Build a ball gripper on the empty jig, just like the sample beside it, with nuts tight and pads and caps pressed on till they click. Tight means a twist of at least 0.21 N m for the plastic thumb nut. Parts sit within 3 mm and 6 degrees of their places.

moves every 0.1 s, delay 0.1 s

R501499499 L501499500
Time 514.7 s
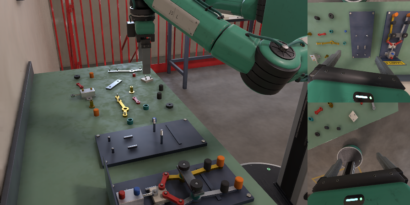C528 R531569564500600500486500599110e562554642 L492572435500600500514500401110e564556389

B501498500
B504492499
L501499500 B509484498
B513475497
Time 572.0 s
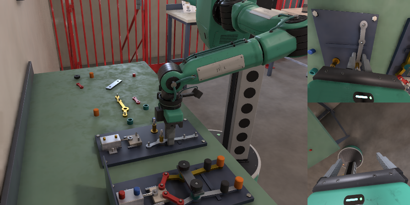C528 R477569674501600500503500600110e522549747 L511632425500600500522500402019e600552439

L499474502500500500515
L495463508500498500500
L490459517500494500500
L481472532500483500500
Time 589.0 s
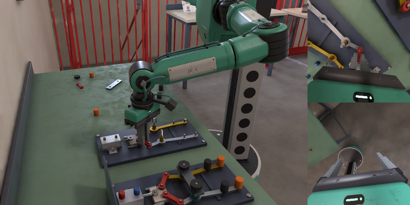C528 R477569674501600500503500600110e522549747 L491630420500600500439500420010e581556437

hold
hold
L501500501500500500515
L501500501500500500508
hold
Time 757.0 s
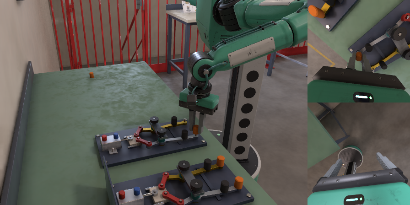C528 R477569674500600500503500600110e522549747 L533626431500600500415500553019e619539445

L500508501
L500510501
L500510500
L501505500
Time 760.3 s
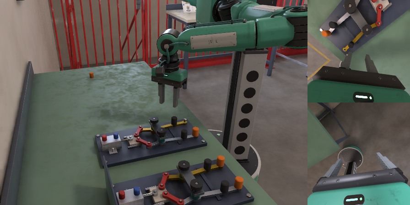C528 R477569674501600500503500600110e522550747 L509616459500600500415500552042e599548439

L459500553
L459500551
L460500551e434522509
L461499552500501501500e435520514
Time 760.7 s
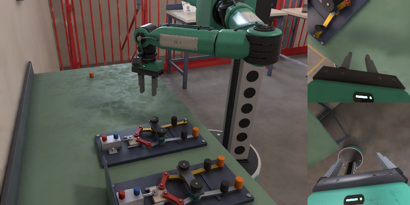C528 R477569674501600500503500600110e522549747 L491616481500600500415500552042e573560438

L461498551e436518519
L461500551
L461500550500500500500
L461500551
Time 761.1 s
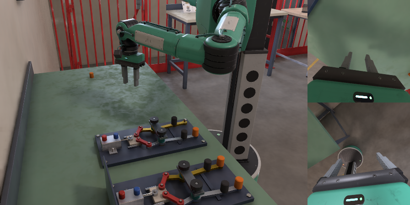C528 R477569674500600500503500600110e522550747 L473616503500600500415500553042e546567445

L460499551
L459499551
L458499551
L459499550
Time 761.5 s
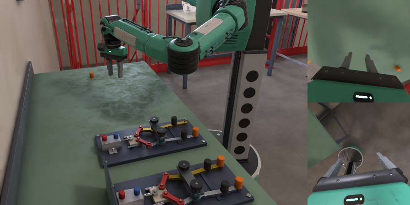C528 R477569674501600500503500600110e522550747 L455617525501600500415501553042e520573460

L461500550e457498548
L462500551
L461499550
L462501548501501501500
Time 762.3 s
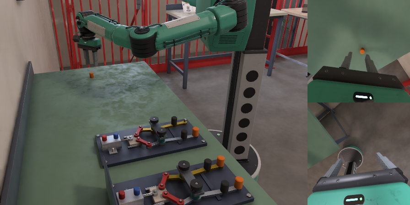C528 R477569674501600500503500600110e522550747 L421620566501600500415501553042e490573503

L500515500500500501500
L501505497
hold
hold
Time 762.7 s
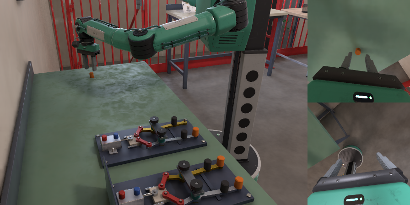C528 R477569674500600500503500600110e522550747 L420627568500600500415500553042e489576506

hold
hold
L501499498
L502499497
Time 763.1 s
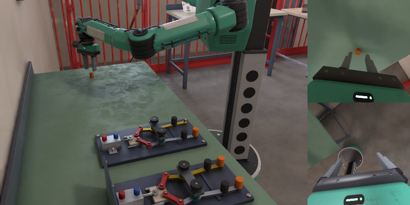C528 R477569674501600500503500600110e522550747 L420627568500600500415500553042e489576506

hold
hold
hold
L502505500
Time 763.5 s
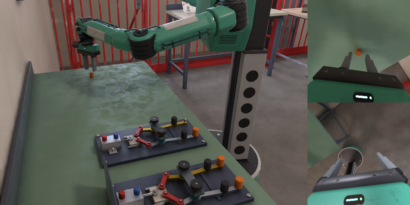C528 R477569674501600500503500600110e522550747 L420627568500600500415500553042e490576506

L502512499
L502515499
L501514498
L501511499
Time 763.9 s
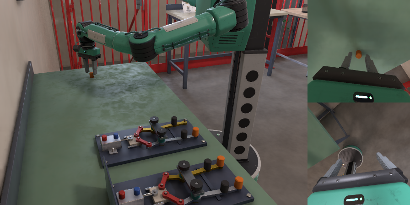C528 R477569674501600500503500600110e522550747 L420632568500600500415500553042e490578506

L501506499500500500460
L501502500500500500460
L501500499500500501470
hold
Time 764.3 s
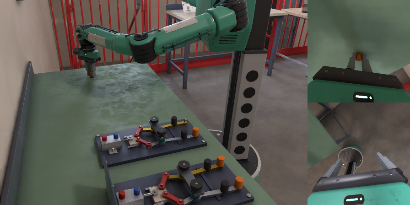C528 R477569674501600500503500600110e522550747 L420634568500600500415500553019e490580506

L502498499
L502488498e499493499
L504474495e498486495
L512462486e502483483
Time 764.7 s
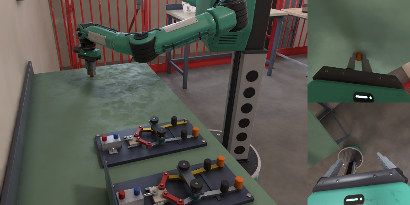C528 R477569674501600500503500600110e522550747 L421629567499600500415500553019e490577504

L522457476
L532464463
L539476455
L543487450
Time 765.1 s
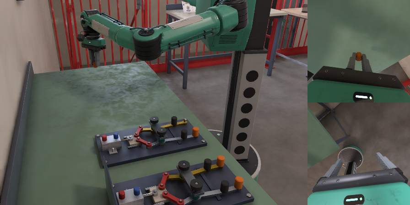C528 R477569674501600500503500600110e522549747 L433615553498600500415499553019e498572486

L545495449
L546499450e539499451
L547500450e543497453
L546500450e547495455
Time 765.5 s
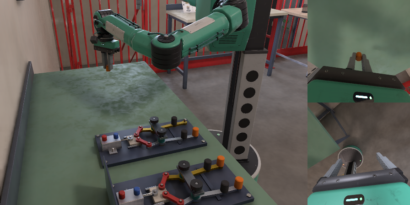C528 R477569674501600500503500600110e522550747 L452614532499600500415499553019e516572464

L544500450
L544501449
L544501448
L546499448
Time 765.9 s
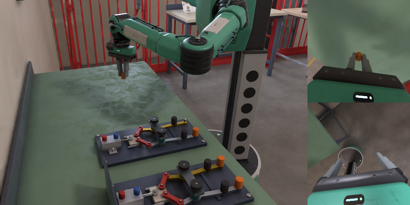C528 R477569674501600500503500600110e522550747 L469614514499600500415499553019e533570451

L547498450
L546499451
L546500451
L545499451
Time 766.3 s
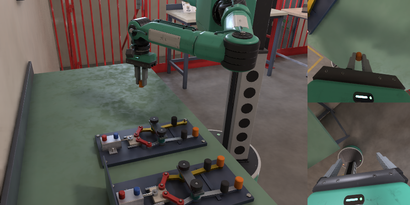C528 R477569674501600500503500600110e522550747 L491614489499600500415499553019e570561438

L545498452
L544498452
L544499451
L543500452e557477510
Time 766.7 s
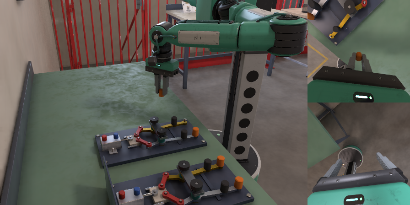C528 R477569674501600500503500600110e522550747 L508614471499600500415499553019e592551438

L540502455e547481513
L532511463e533485511
L523520474e518491507
L512521486
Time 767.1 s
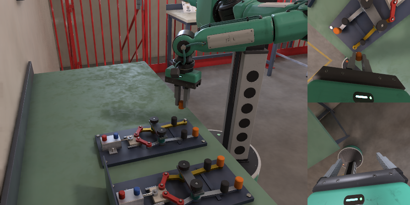C528 R477569674500600500503500600110e522550747 L524617454499600500415499553019e613542443

L505519496
L501511500
hold
hold
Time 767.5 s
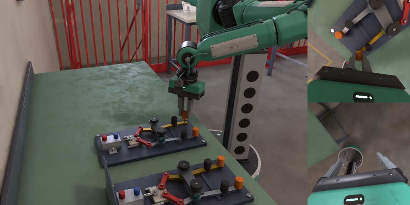C528 R477569674501600500503500600110e522550747 L526624451500600500415500553019e614541443

hold
hold
hold
L500499503
hold
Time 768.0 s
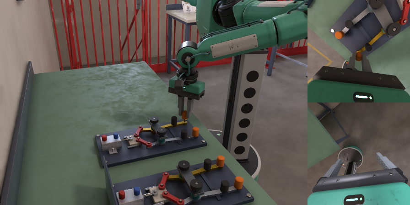C528 R477569674501600500503500600110e522550747 L526624451500600500415500553019e614541443

hold
hold
L501500500
L501501500
L501501501
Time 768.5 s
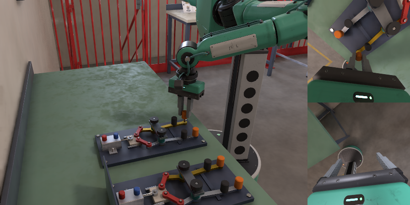C528 R477569674501600500503500600110e522550747 L526624452500600500415500553019e614541443

L501501501
L501501501
L500501501
L500501500
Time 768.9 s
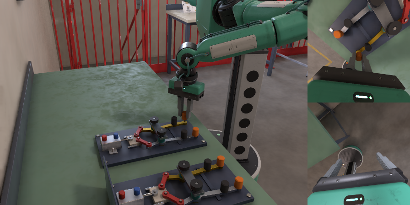C528 R477569674501600500503500600110e522550747 L525625452500600500415500553019e614541443

L501501499
L502501500
L502502500
L501504501
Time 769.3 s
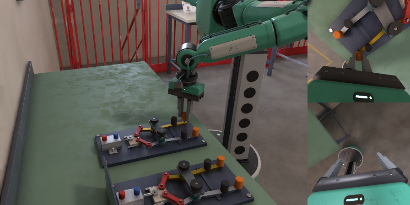C528 R477569674501600500503500600110e522550747 L526626452500600500415500553019e614541443

L501506501
L501507501
L501505501
L501505501
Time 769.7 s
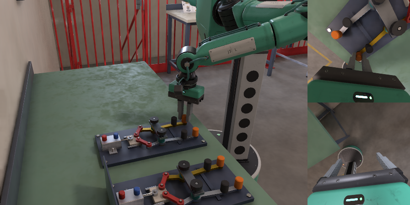C528 R477569674501600500503500600110e522550747 L526629452500600500415500553019e613541443

L501506501
hold
L501506501
hold
hold
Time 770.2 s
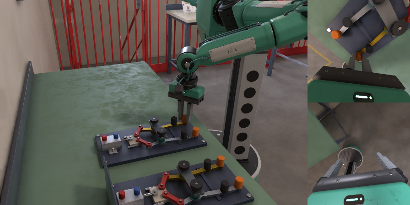C528 R477569674501600500503500600110e522550747 L526629452499600499415500553019e613541443

L501503501
L501500501
L501497501
L501495500
L501495500
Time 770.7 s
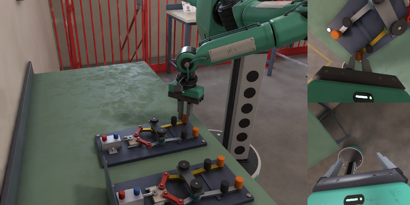C528 R477569674501600500503500600110e522550747 L526628452500600500415500553019e613541443

hold
hold
hold
L500500501
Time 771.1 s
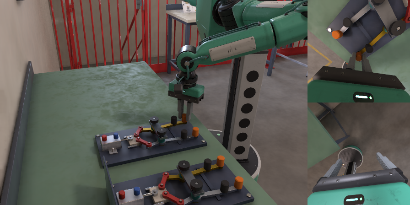C528 R477569674501600500503500600110e522550747 L526628452500600500415500553019e613541443

L500502501500500500514
L501502501500500500508
L501501500
hold
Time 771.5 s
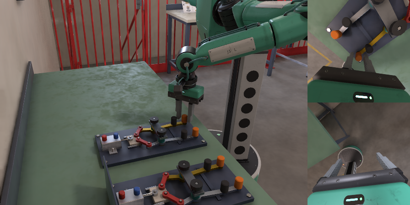C528 R477569674501600500503500600110e522550747 L525629452500600500415500553027e612541443

L501497501
L501488501
L501476501500500500540
L501461501500500500540e510501503
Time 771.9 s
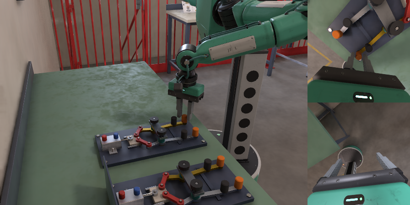C528 R477569674501600500503500600110e522550747 L525625452500600500415500553027e613541443

L499450500500500500540e509502503
L496444496499500500540e504503501
L492443491500500500540e496506498
L484447483500500500523
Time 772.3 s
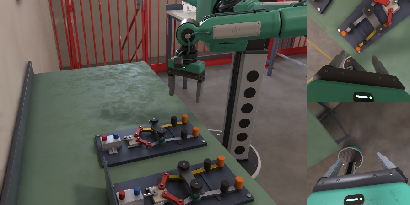C528 R477569674500600500503500600110e522550747 L524601450500600500415500553107e617542444

L476455476
L467471469
L461485464
L462494464
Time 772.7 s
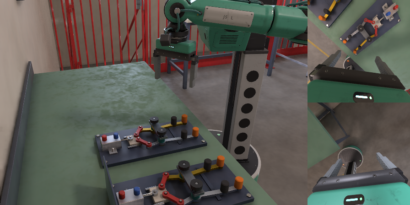C528 R477569674500600500503500600110e522550747 L513588439500600500415500553110e607545441

L467497468
L473499474
L480500481
L489500490
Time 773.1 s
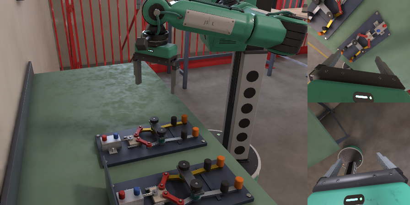C528 R477569674501600500503500600110e522550747 L499587426500600500415500553110e591551438

hold
hold
hold
hold
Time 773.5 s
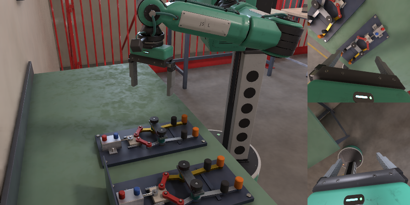C528 R477569674500600500503500600110e522550747 L497587424500600500415500553110e588552437

hold
hold
hold
hold
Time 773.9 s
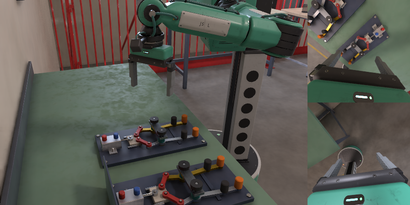C528 R477569674501600500503500600110e522550747 L497587424500600499415500553110e588552437

hold
hold
hold
hold
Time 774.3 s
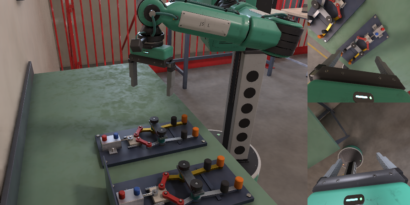C528 R477569674501600500503500600110e522550747 L497587424500600499415500553110e588552437

done
